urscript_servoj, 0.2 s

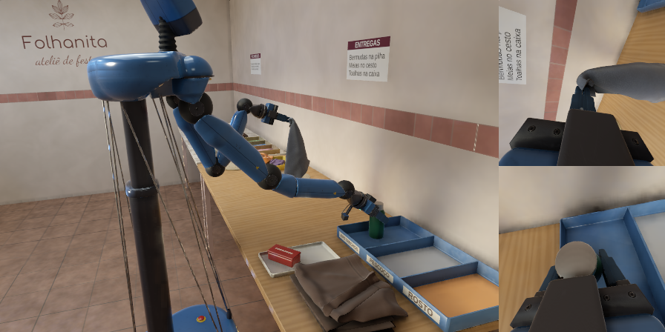R joints 6 36 45 7 -31 -8, 801 -272 92, 77 -1 -64, -2 -100 -1, 63. L joints -6 17 141 1 -87 -85, 583 162 458, 93 -11 -34, -35 -5 -94, 2. Torso joints 727. Base. Camera -116 -1397 720, 29 92 -28, 95 -31 -4
servoj([0.0969, 0.6361, 0.7778, 0.1224, -0.5462, -0.1475]) # right
rq_move(83) # right
servoj([-0.1011, 0.2943, 2.4533, 0.0117, -1.5251, -1.4845]) # left
rq_move(249) # left
set_torso([0.727])
set_base([0.000, 0.000, 0.0000])

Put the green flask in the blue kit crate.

servoj([0.0962, 0.6376, 0.7688, 0.1203, -0.5412, -0.1470]) # right
rq_move(109) # right
servoj([-0.1011, 0.2947, 2.4518, 0.0116, -1.5234, -1.4839]) # left
rq_move(255) # left
set_base([0.000, 0.000, 0.0001])
